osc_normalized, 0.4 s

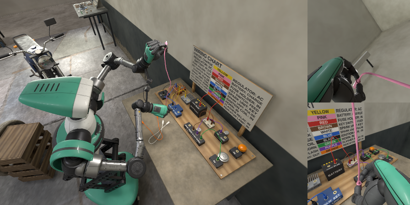R 551 91 209, 42 50 -75, 82 -57 8, 1, tips 18 34 106, 19 57 108, 7 43 66, -10 40 59, -21 39 53. L 570 123 627, 92 7 38, 27 58 -77, 1, tips 18 -34 106, 19 -56 108, 6 -46 63, -10 -43 56, -22 -42 51. Base. Camera 447 -583 984, 2 70 -72, 99 -12 -8

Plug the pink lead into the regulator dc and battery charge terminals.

[0.000, 0.000, 0.000, 0.000, 0.000, 0.000, 1.00, 0.000, 0.000, 0.000, 0.000, 0.000, 0.000, 0.000, 0.007, -0.010, 0.000, 0.000, 0.000, -0.003, 0.006, -0.005, 0.000, 0.000, 0.000, 0.000, 0.000, 0.000, 1.00, 0.000, 0.000, 0.000, 0.000, 0.000, 0.000, 0.000, 0.000, 0.000, 0.000, 0.000, 0.000, 0.000, 0.000, 0.000, 0.093, -0.150, 0.165]
